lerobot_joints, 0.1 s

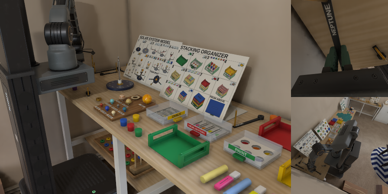R joints -58 42 115 0 23 64, 275 339 833, 0 0 -100, -11 -99 0, 12. Torso joints 545. Base. Camera -358 -1300 1285, 54 76 -37, 81 -59 -2
{"j1.pos": -57.6, "j2.pos": 41.9, "j3.pos": 115.3, "j4.pos": -0.1, "j5.pos": 22.5, "j6.pos": 64.3, "grip.pos": 12, "t1.pos": 544.6, "forward.pos": 0.0, "left.pos": 0.0, "turn_left.pos": 0.0}

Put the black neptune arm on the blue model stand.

{"j1.pos": -56.1, "j2.pos": 35.2, "j3.pos": 117.4, "j4.pos": 0.3, "j5.pos": 27.5, "j6.pos": 59.4, "grip.pos": 0, "t1.pos": 544.5, "forward.pos": 0.0, "left.pos": 0.0, "turn_left.pos": 0.0}
